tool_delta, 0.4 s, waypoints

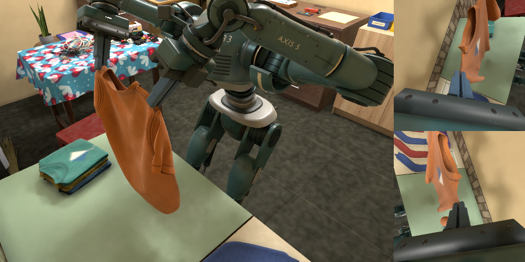R -229 288 634, -8 79 -61, -73 -46 -51, 3. L -80 286 470, -61 80 -1, 59 46 67, 3. Base. Camera 738, 0 61 79, 100 1 0

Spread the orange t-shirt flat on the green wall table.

R499503501499500500503 L500498501501500500502 B500500500
